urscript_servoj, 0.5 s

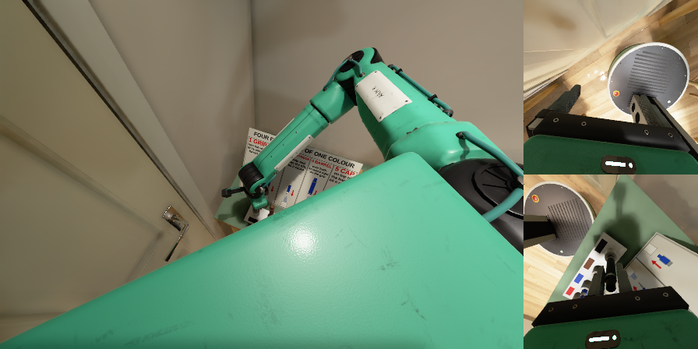R joints 74 30 -128 109 -124 55 -171, 397 -140 918, 0 -1 -100, 100 -5 0, 22. L joints -36 24 -19 95 8 -53 25, 130 289 706, 0 0 -100, 0 -100 0, 110. Torso joints 900. Base. Head -26 60. Camera 113 -28 1674, 45 -22 -87, -43 -90 0
servoj([1.2960, 0.5159, -2.2401, 1.9100, -2.1714, 0.9529, -2.9853]) # right
rq_move(205) # right
servoj([-0.6286, 0.4194, -0.3392, 1.6568, 0.1425, -0.9257, 0.4356]) # left
rq_move(0) # left
set_torso([0.900])
set_base([0.000, 0.000, 0.0000])
set_head([-0.4499, 1.0500])

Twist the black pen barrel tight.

servoj([1.2756, 0.5332, -2.2103, 1.9102, -2.1733, 0.9726, -2.8777]) # right
rq_move(255) # right
set_base([0.000, 0.000, 0.0001])
